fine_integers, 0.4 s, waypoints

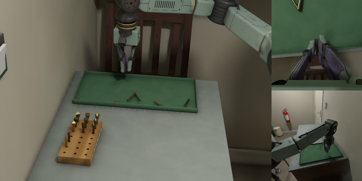R 740 -188 77, -2 -2 -100, 99 -14 -1, 7. Base. Camera 635 1270 790, 4 -87 -49, -100 -7 4
74039,-18822,7680,23629,20604,-430,705,0,0,0

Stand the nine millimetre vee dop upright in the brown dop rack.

74321,-17983,8792,20342,23945,-399,4,10,-4,-2
